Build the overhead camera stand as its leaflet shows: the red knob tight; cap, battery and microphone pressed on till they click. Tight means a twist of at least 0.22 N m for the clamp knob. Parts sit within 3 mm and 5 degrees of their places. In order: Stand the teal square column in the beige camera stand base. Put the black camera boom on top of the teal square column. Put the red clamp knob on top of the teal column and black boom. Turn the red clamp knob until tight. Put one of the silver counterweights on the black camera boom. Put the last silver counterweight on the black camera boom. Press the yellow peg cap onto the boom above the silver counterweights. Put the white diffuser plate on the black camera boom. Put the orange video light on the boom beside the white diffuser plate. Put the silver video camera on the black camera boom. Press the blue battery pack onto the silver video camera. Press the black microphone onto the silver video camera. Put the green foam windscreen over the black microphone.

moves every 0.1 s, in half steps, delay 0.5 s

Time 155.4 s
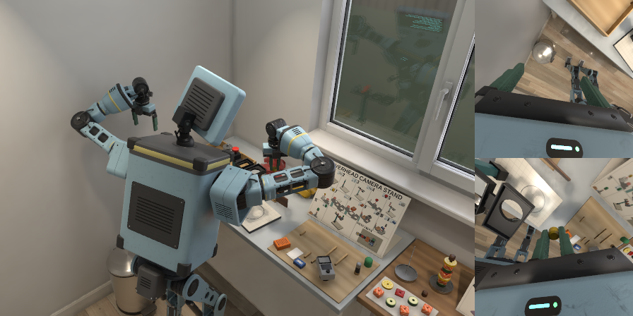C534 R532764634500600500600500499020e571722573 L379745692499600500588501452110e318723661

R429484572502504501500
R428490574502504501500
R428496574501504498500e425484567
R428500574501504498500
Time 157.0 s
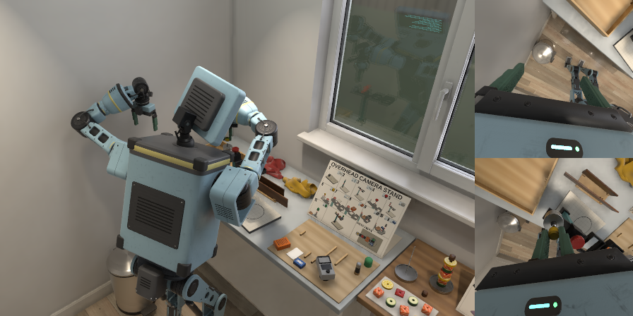C534 R481760686500600500599500489020e525716624 L379745692499600500588501452110e318724662

R501506503e497496501
R500510500
R500510500
R500512500
R500510500
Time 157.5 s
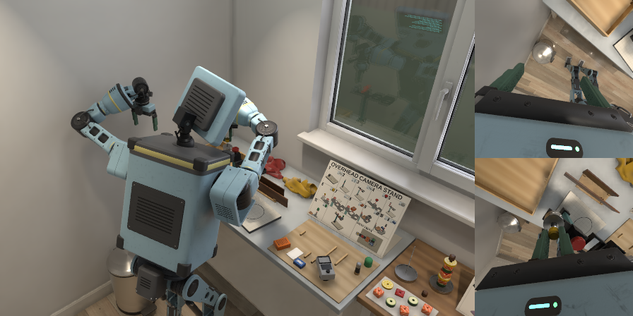C534 R481760686500600500599500489020e524717624 L379745692499600500588501452110e318724661

R500510500
R500508500
R500506500
R500506500
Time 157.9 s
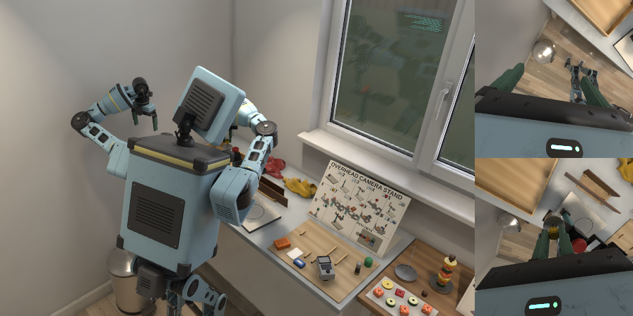C534 R481763686500600500599500489020e524717624 L379745692499600500588501452110e318724661

R500508500
R500508500
R500506500
R500504500
